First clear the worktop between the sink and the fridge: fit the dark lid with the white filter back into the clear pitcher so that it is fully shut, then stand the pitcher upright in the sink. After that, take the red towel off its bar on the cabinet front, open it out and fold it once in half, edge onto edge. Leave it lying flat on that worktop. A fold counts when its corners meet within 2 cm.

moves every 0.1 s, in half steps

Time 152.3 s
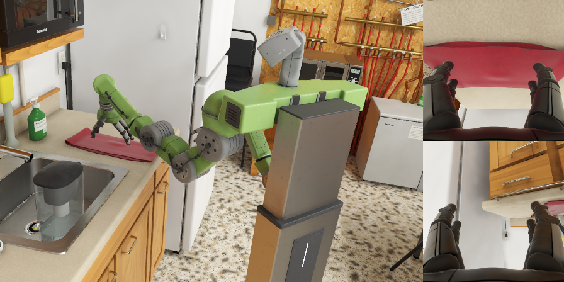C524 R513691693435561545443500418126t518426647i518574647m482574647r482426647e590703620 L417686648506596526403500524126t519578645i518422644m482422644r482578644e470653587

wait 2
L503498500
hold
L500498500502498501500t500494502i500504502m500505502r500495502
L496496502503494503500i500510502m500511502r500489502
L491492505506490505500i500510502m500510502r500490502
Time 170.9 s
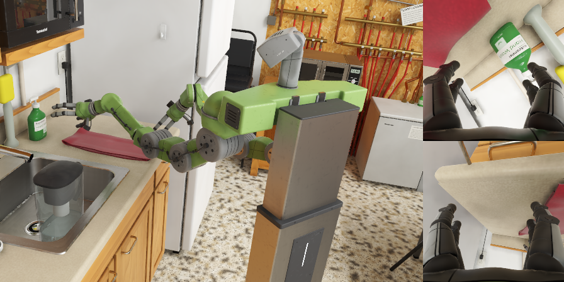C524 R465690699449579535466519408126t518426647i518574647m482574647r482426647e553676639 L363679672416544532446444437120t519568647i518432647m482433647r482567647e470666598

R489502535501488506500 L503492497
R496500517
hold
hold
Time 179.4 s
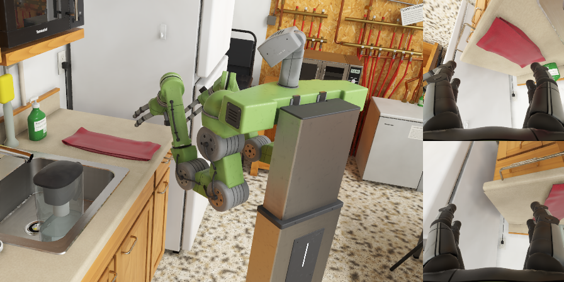C524 R498670703447574543450513415126t518426647i518574647m482574647r482426647e568680639 L462655632472574561409500459126t519574647i518426647m482426647r482574647e505676566

hold
hold
hold
hold
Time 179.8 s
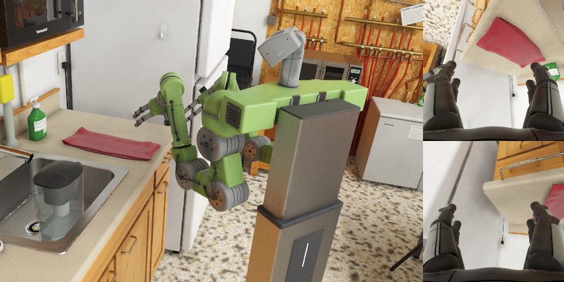C524 R498670703447574543450513415126t518426647i518574647m482574647r482426647e568680639 L462655632472574561409500459126t519574647i518426647m482426647r482574647e505676566

done
